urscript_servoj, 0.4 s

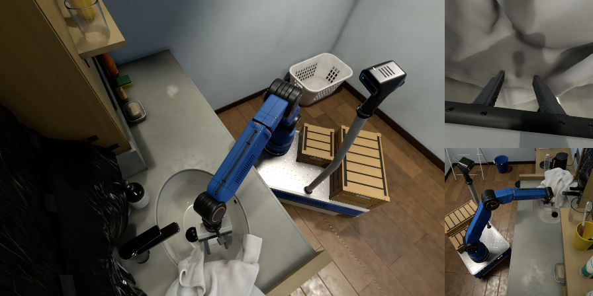R joints -70 30 80 20 57 -60, 497 770 693, -19 32 -93, 86 50 0, 64. Camera 477 874 1691, 10 -50 -86, -97 -25 3
servoj([-1.2154, 0.5249, 1.3940, 0.3544, 0.9995, -1.0405])
rq_move(128)

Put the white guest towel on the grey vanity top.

servoj([-1.2166, 0.5251, 1.3997, 0.3552, 0.9940, -1.0415])
